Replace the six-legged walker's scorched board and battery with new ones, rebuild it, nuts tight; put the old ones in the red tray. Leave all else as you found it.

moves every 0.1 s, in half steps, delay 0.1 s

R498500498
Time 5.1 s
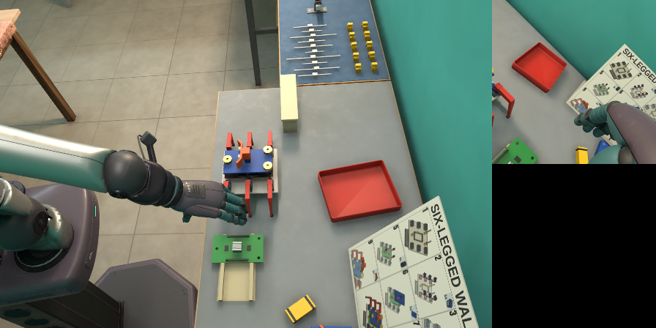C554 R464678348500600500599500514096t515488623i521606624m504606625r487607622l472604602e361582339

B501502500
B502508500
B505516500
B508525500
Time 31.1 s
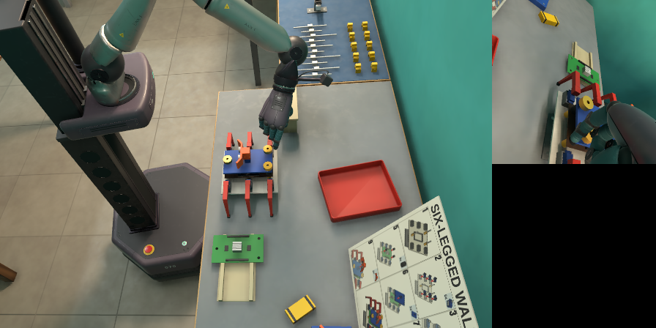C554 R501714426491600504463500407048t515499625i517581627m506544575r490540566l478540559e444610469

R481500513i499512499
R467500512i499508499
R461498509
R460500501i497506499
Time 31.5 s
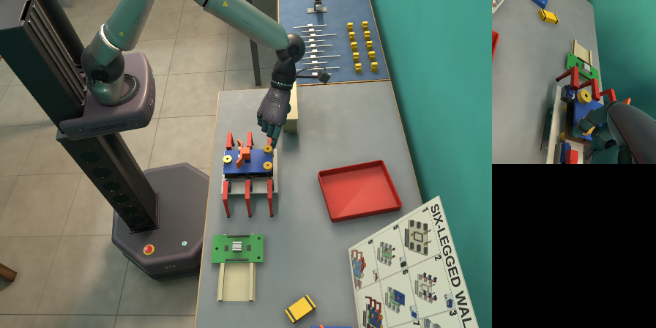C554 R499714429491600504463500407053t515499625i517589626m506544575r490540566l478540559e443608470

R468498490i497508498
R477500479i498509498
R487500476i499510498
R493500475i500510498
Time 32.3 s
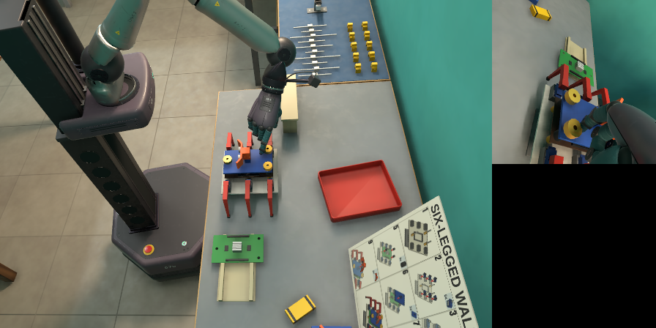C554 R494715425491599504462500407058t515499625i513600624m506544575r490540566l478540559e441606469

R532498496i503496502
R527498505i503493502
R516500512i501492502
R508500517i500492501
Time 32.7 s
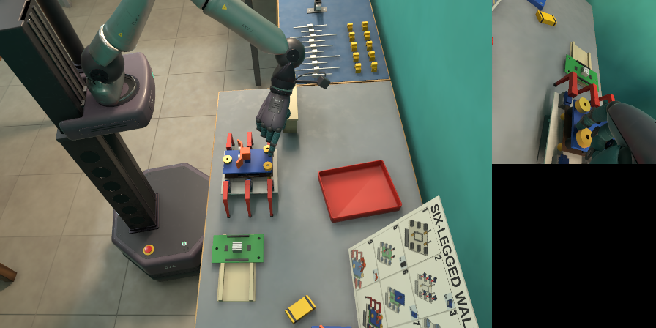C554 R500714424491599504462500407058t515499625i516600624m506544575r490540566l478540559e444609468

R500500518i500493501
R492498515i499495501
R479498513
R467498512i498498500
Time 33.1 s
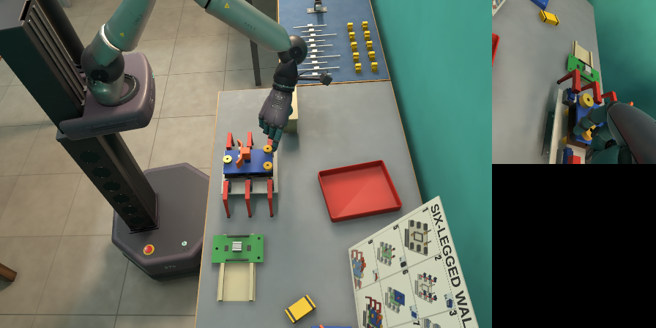C554 R501715427491600504463500407054t515499625i518593626m506544575r490540566l478540559e444610470

R459498511
R458500505i497504499e483484496
R469500492i497508499
R477500481i497509499
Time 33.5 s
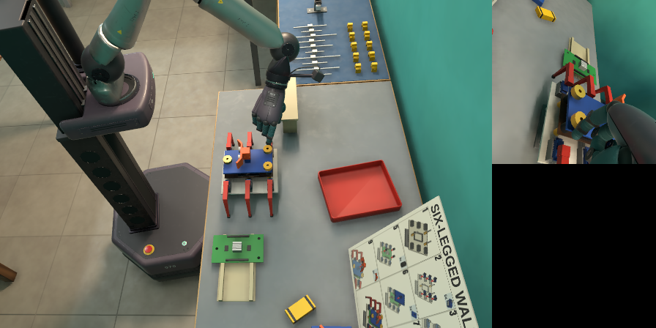C554 R496714430491600503463500407051t515499625i516586626m506544575r490540566l478540559e441606471

R487500476i498509498
R495498478
R508498481i501504499
R518498484i502501500
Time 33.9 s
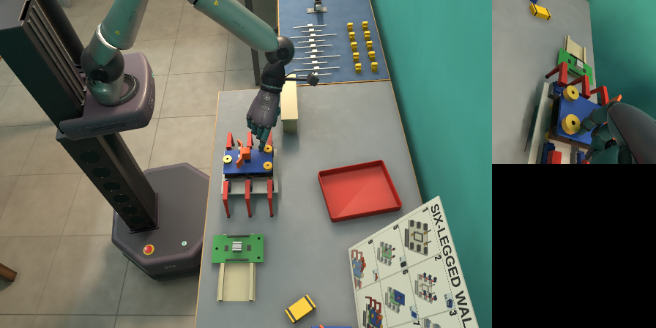C554 R493714427491600504462500407056t515499625i513596625m506544575r490540566l478540559e440606469

R519498479i502499501
R511498472i502496501
R500500472i502493502
Ri501494501
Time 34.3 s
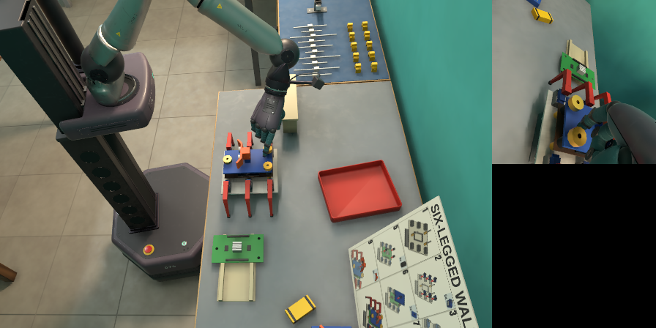C554 R495714424491599504462500407058t515499625i514600624m506544575r490540566l478540559e442607468

Ri500498501
hold
Ri500501500
hold
R496498497499500494500t500511500i500490500
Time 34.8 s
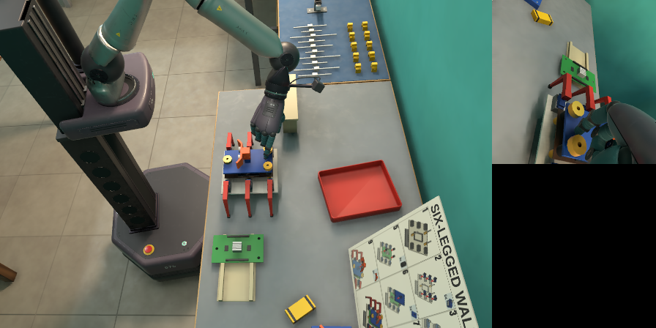C554 R495714421491600504463500407055t515499625i515594626m506544575r490540566l478540559e442607467

R491498493494500485500
R486498488493500481500t500510500i500490500
R484498482t500510500i500491500
R485496476t500510500i500490500
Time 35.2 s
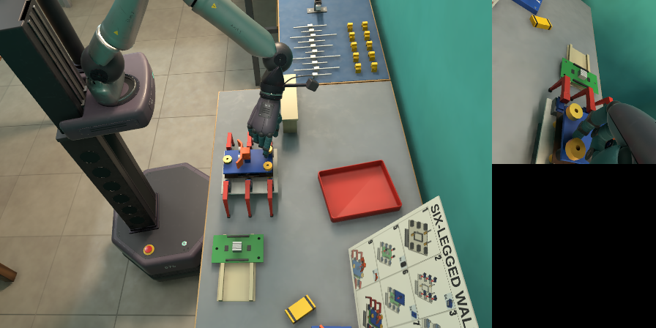C554 R494714419499600501463500407039t515510625i515584626m506544575r490540566l478540559e440605468

R487498476t500509500i500489500
R489498481t500507500i500494500
Rt500502500i500496500
Rt500503500
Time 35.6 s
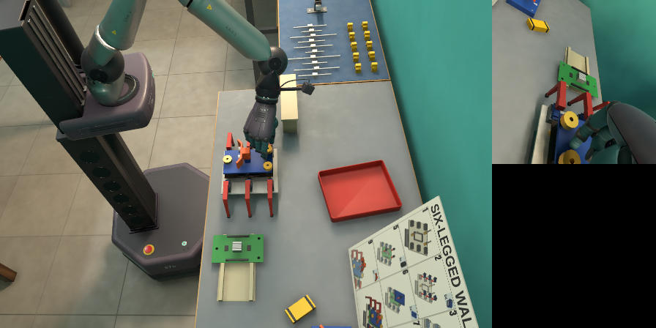C554 R492714416500600501463501407023t515520625i515573626m506543575r490540566l478540559e438604467

Rt500504499i500493499m500500499r500500499
Rt500502499i500499499r500499500
Rr500499500
Rt500499500r500500501
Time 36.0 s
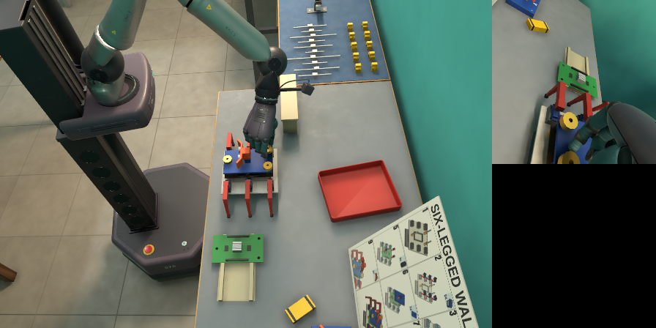C554 R492714415500600501463501407018t515523624i515568625m506543574r490540566l478540559e438604467

Rm500500501r500501500
Rt500504500i500497500
hold
hold
Rt500503500i500496500
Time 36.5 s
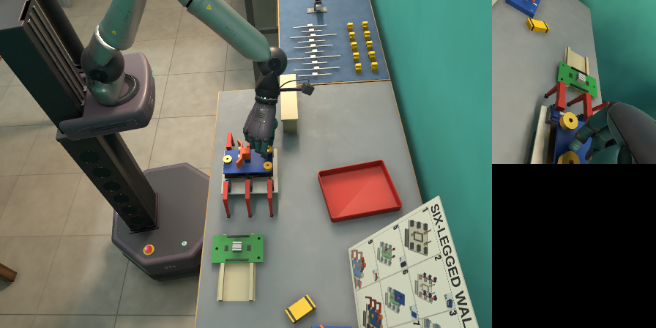C554 R492714416500600501463500407015t515526624i516569625m506543575r490541566l478540559e438604467

Rt500503500
Ri500496500
Rt500503500i500496500
Rt500499500i500501500
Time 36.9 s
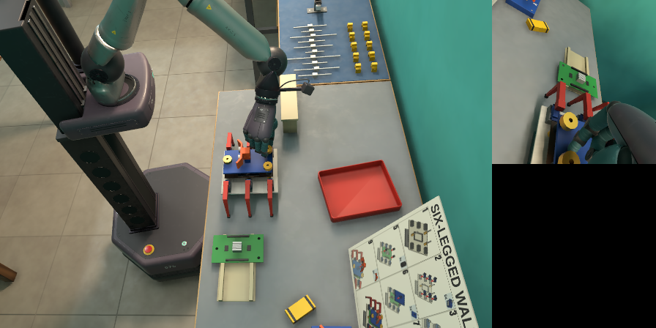C554 R492714416500600501463500407011t515528624i516566625m506543575r490541566l478540559e438604467

Rt500503499i500497499m500500499r500500499
Rt501507498i501493498m500500497r500500497l501500498
Rt500510497i501489497
Rm500500497r500500497l501500497
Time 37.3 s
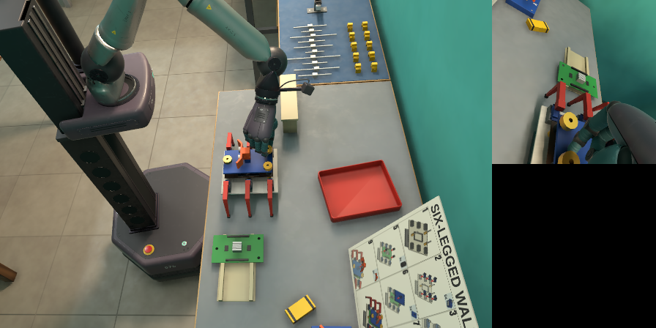C554 R492714416500600501463500407010t516529624i516564625m506544573r490541564l479540558e438604467

Rt501510498m500500497r500500497
Rm500500497r500500497l500500498
Rm500500497r500500497l500500498
Rm500500497r500500497l500500498
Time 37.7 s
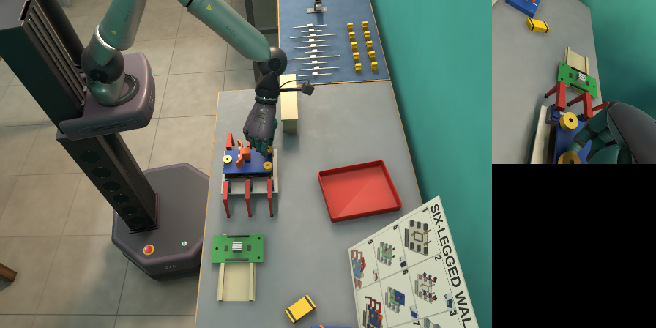C554 R492714416500600501463500407009t515530624i515564625m507544569r490540561l479540556e438604467

R498498500500492498500
R498498500500480498500m500500497r500501497l500501498
R498498500500468500500
R498498500500462500500m500500497l500501498
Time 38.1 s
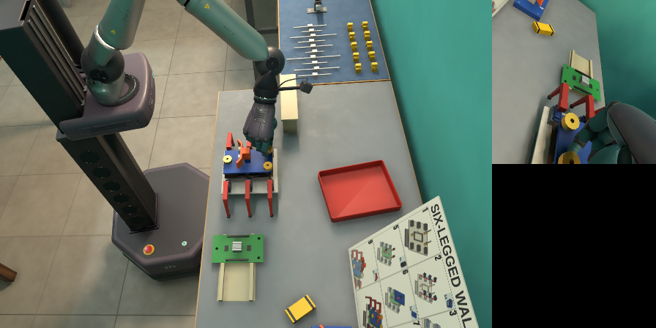C554 R492714416500600501467501406009t515530624i515564625m507544567r490540559l479540554e437603467

R498498500500460500500
R498498500500460500500m500501498r499501499l500501498
R498498500500460500500
R498496500500460498500
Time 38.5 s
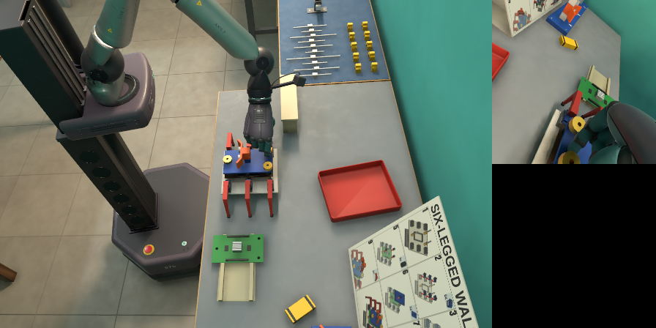C554 R492714416500600501493501400009t515530624i515564625m507544563r490542557l478541551e434600467

R498494500500466498500
R500490500
R500490500
R500492498
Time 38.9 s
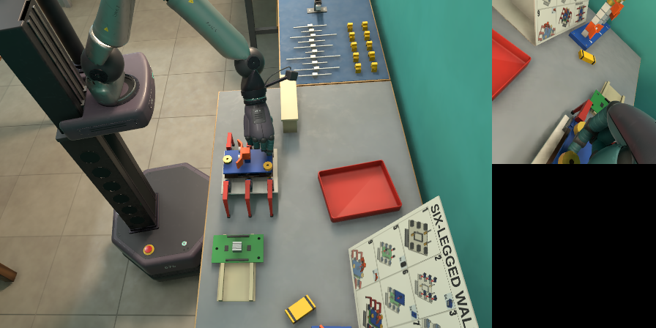C554 R492713416500600501511501401009t515530624i515564625m507545563r490542556l478542551e430598467

hold
hold
hold
R510492499
R526490499e511506489
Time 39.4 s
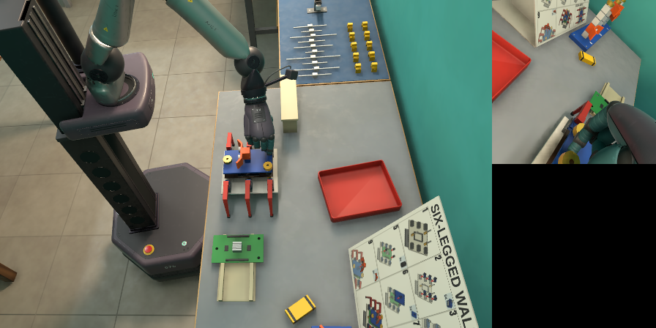C554 R493712416500600501511500401009t515530624i515564625m507545563r490542556l478542551e429597467

R552512497
R570544495498500502500
R578580494
R572598493
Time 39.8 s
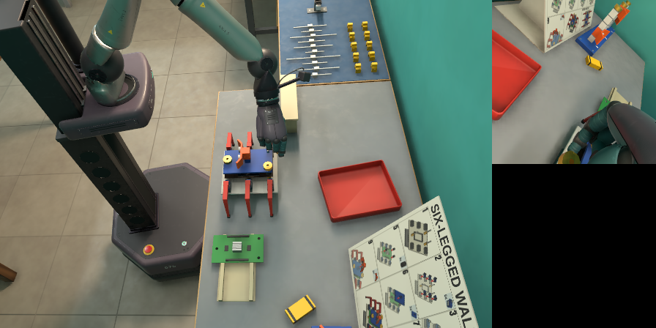C554 R502716415499600500511500401009t515530624i515564625m507545563r490542556l478542551e435601465

R552602493
R533594494
R516576498e544558496
R506556499
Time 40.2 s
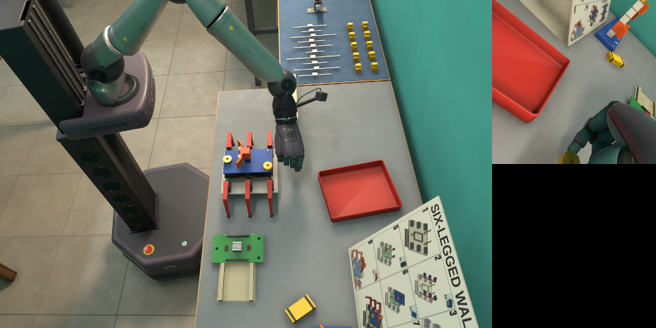C554 R511732414499600500511500401009t515530624i515564625m507545563r490542556l478542551e449616465

R500532500
R498514500
hold
hold
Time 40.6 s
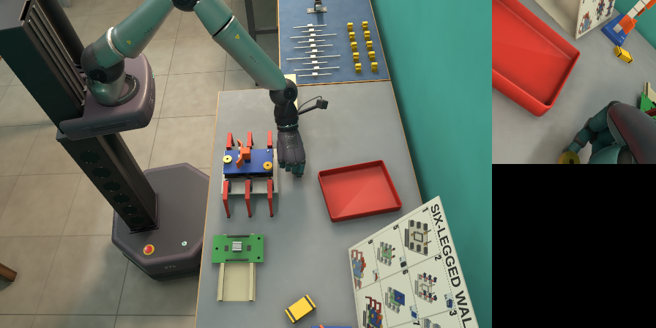C554 R512740414499600500511500401009t515530624i515564625m507545563r490542556l478542551e453621464

Rt500507498i501493498r500501500
Rt500502499i500498499
Rt500499500i500501500r500499500
Rt500497500i500503500r500499500
Rt500495500i500505500
hold
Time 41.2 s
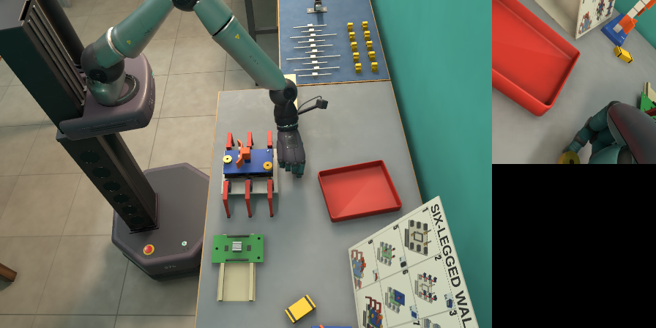C554 R512740414499600500511500401012t515528624i515565625m507545563r490542556l478542551e453621464

hold
hold
R498496498
R498480500
R498460498t500499500m500499503r500499502l500499501
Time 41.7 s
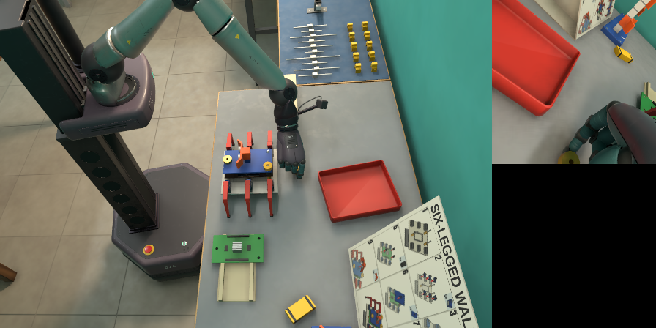C554 R512740414499600500511500401018t515524624i515569625m507545563r490542556l478542551e453621464

R496438497500502500500i500501501m500500506r500499506l500499503
R489422493500504500500m500500506l501497504
R478406487500514500500t500499501m500500506l501499506
R465396478500522500500i500501500m500500502r500500502l501499503
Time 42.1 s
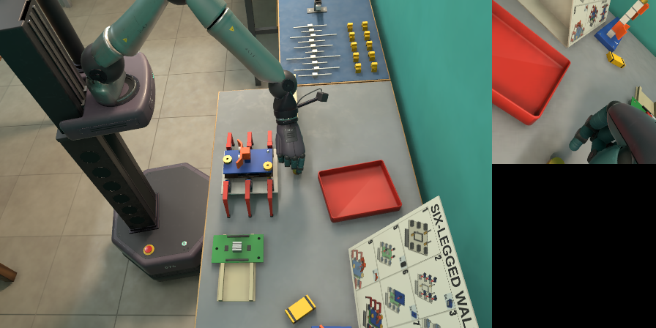C554 R512732414499600500511500401019t515523624i515570625m507544567r490540560l478541553e449615464

R452404472500532500500m500500502r500500502l500500502
R443420467500538500500m499500502r500500502l500500502
R437444466500542500500r500500502e468472486
R437464466500542500500m500500502r500500502e478482485
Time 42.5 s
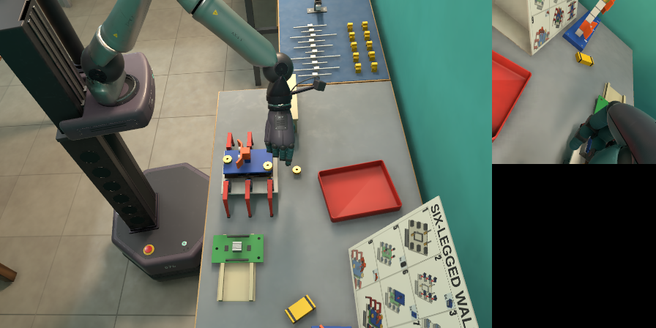C554 R506715410500600500496500400020t515523625i515571626m507544571r490540563l478539557e440606463

R439486466500542500500m500500502r500500502l501500502e492492485
R447504469500538500500e503502490
R463524477500526500500
R480534488
